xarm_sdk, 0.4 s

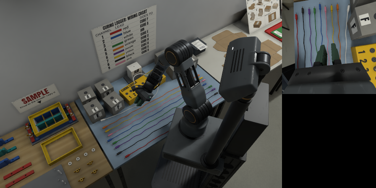R 411 -63 141, 36 55 -75, 85 -53 2, 16. Base. Camera 79 667 1242, 24 -57 -78, -94 -34 -4
arm.set_servo_cartesian([410.6, -63.0, 141.4, 178.6, -41.4, 58.8])
arm.set_gripper_position(145)
base.move(0.0, 0.0, 0.0)

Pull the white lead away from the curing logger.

arm.set_servo_cartesian([431.7, -62.1, 139.6, 179.4, -52.9, 46.0])
base.move(0.3, 0.0, 0.0)
